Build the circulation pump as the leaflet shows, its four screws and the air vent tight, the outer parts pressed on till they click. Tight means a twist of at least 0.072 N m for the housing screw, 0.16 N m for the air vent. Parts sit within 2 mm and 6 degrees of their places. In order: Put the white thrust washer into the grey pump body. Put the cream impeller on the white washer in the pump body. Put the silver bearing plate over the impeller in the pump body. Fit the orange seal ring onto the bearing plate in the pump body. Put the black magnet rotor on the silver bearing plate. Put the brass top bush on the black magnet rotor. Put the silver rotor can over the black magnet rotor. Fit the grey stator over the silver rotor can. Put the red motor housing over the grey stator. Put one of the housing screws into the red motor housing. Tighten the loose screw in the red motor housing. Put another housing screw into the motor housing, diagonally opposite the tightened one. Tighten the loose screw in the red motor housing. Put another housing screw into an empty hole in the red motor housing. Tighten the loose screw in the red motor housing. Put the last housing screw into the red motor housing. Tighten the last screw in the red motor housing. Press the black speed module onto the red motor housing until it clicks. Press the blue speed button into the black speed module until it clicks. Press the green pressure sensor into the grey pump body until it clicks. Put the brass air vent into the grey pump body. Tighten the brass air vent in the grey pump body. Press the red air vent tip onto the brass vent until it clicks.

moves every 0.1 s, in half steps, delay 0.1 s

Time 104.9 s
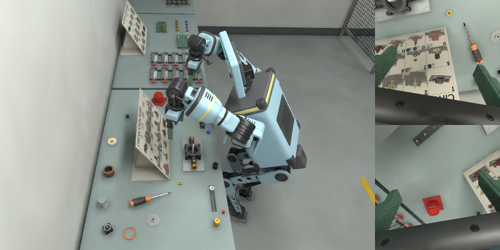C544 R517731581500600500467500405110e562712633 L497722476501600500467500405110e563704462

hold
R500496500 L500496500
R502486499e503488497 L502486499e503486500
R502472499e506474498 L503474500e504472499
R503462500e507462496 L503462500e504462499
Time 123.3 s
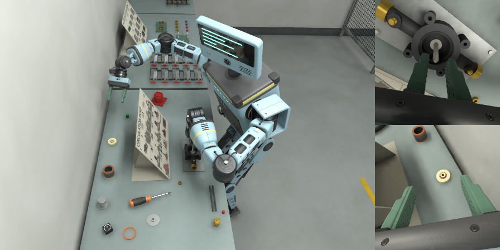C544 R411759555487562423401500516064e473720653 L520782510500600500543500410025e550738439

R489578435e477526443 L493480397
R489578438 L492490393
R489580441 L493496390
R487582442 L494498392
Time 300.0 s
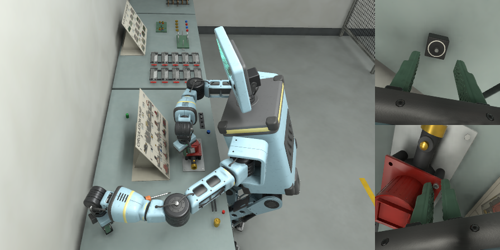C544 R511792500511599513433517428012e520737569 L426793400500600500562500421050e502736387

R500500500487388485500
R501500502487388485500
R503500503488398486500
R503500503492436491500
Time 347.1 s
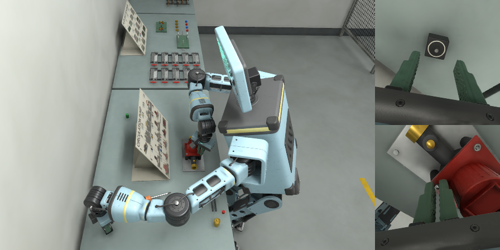C544 R529793502493600507413491548007e520727574 L426793400500600500562500421050e502735387

R499502498491610508500
R499502498491610508500
R497502500492610509500e500510500
R497502500492610509500
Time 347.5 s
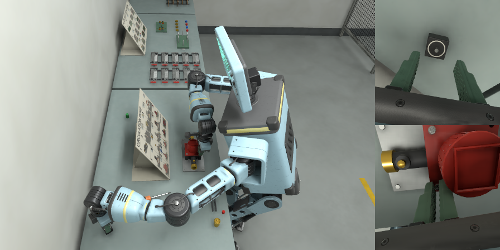C544 R530793502493600506488493599007e521730575 L426793400500600500562500421050e502735387

R497502500492610509500
R498502501491610508500
R498502501491602508500
R498502501497564505500
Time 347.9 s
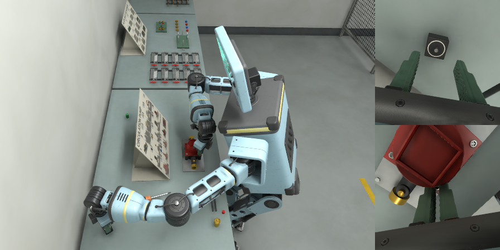C544 R530793502493600506566500575007e521734575 L426793400500600500562500421050e502735387

R498500501500522503510
R498496501504504507505
R498492501509492511500
R502494499514454504500e495472475
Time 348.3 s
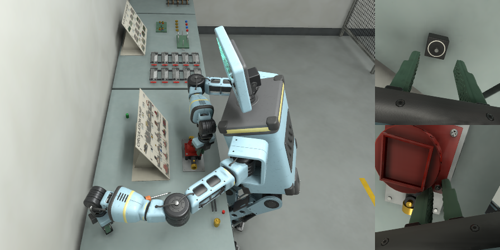C544 R529793502491599508584504554012e521734574 L425793400500600500562500421050e502735387

R503498497513414494500
R503500497514396488500
R502500499514394488500
R500500500515392487500
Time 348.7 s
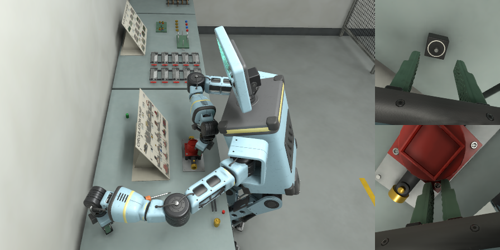C544 R530792502487598511544496590012e520730571 L426793400500600500562500421050e502735387

R500500500515394487500
R500498500514394488500e500478497
R500500500512392487500
R500500500514392485500
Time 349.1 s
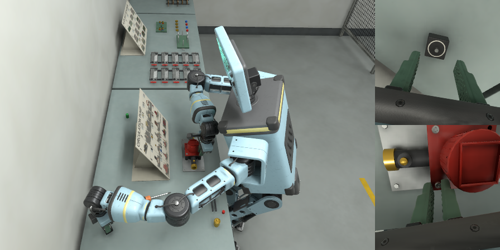C544 R530792502487598512474485595012e520726570 L426793400500600500562500421050e502735387

R500500500515394487500
R499500498514392488500
R500500500514392488500
R500500500515394487500
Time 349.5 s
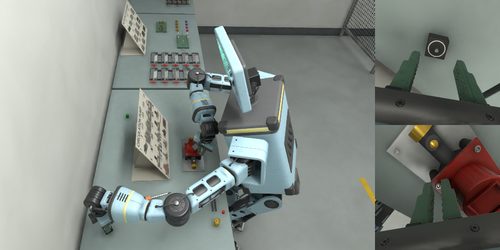C544 R530792501487599511407484534012e520723570 L426793400500600500562500421050e502735387

R500500500515394487500e500482497
R500500500512392487500
R500498500512392487500
R498500501515394487500
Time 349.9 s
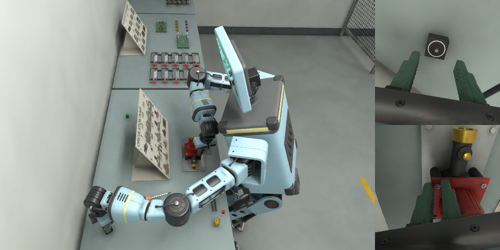C544 R530792502487599511412493454012e520720569 L426793400500600500562500421050e502736387

R497500503514402488500
R498500501508438493500
R498500501503478497500
hold
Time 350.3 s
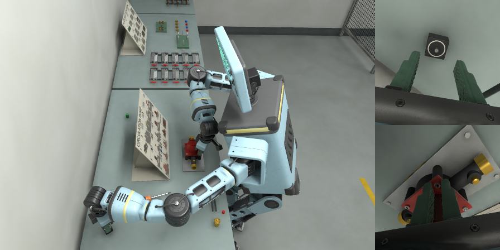C544 R529792502487599511459505409012e520719569 L426793400500600500562500421050e502736387

hold
R500504500495500494500
R500508500490500488488
hold
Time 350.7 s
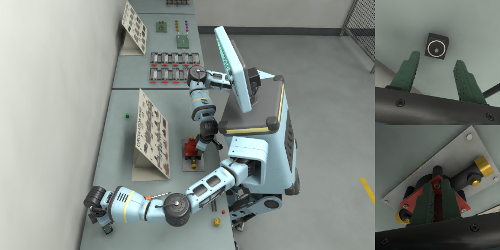C544 R529793502489599510461505408012e520720571 L426793399500600500562500421050e502736387

R500504500
hold
R500502500497508500500
R500502500494546502500
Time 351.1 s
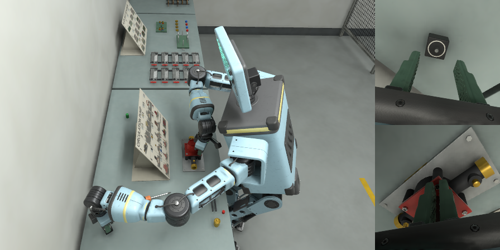C544 R529793502492599507461503408007e520721573 L426793400500600500562500421050e502736387

R500502500494586505500e500502497
R500502500492602507500
R500502500492606507500
R500502500492606507500
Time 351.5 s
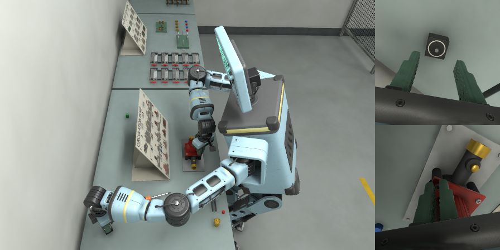C544 R529793502493600506419498441007e521722574 L426792400500600500562500421050e502735387

R500502500494606508500
R500502500492606509500
R500502500492606509500e500504500
R500502500491606508500
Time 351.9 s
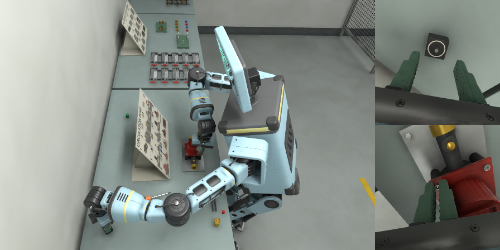C544 R529793502493600506402492517007e520725574 L426793400500600500562500421050e502735387

R500502500492606507500
R500502500492606507500
R500502500494606508500
R500502500494606508500
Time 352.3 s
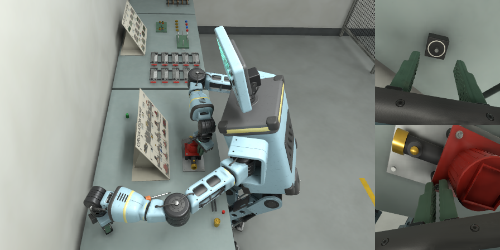C544 R529793502493600506446491584007e520727575 L426793400500600500562500421050e502735387

R500502500492606507500e500508500
R500502500492606507500
R500502500492606507500
R500502500492608507500
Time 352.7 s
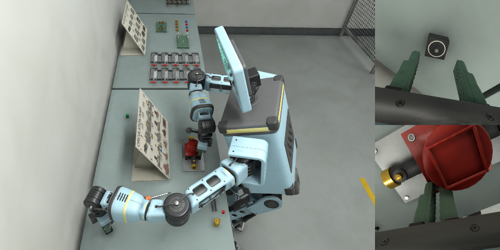C544 R529793502493600506523496597007e520729575 L425793400500600500562500421050e502735387

R500502500492600507500
R500502500495562504500
R500502500500520503510
R498498501505504506505
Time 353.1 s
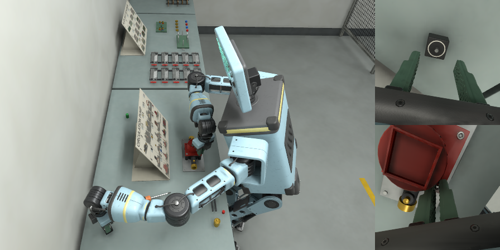C544 R529793502493600506578502562007e521732575 L426793400500600500562500421050e502735387

R500492500509500511500
R500492500508500509500
R500498500
hold
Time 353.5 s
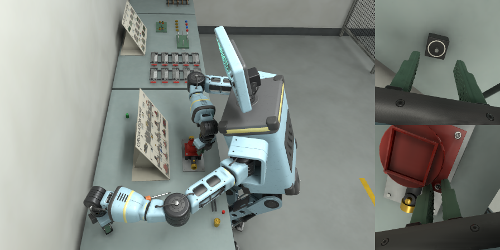C544 R529792502487599511579504561012e520729572 L426793400500600500562500421050e502735387

hold
hold
hold
R502466499499500498500
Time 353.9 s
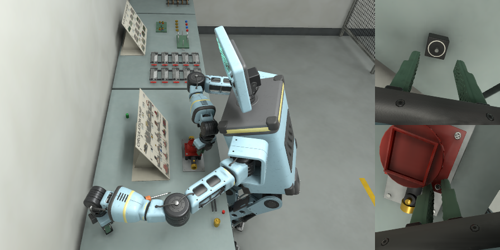C544 R529792502487598511579504561012e520729571 L426793400500600500562500421050e502735387

R501432502499502498500
R501414507499504498500e503450516
R503414519497506497506e508448525
R502446551496506495500
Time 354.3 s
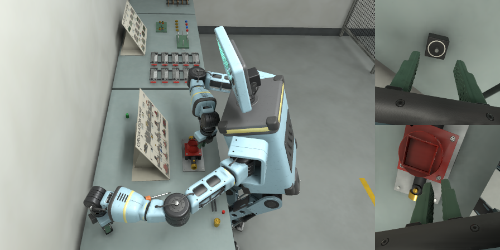C544 R530778503488599510581504559012e520723573 L426793400500600500562500421050e502736387

R502486582496506495500
R504510600497506497500
R504516600497506497500
R504518597499506496500
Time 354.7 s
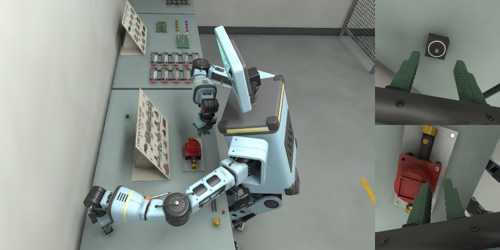C544 R530774521491599508583503555018e525721591 L425793400500600500562500421050e502735387

R504520597499504496500
R504522597497504497500
R504522597497506497500
R504524597497506497500
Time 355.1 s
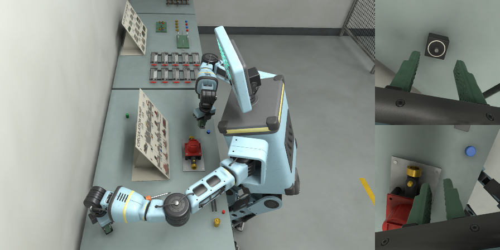C544 R531779543494600506586502552018e539726614 L425793400500600500562500421050e502735387

R504526597497506497500e597514582
R506526595497506497500e601510571
R503526595497506497500e603512559
R503528595497506497500e603512549
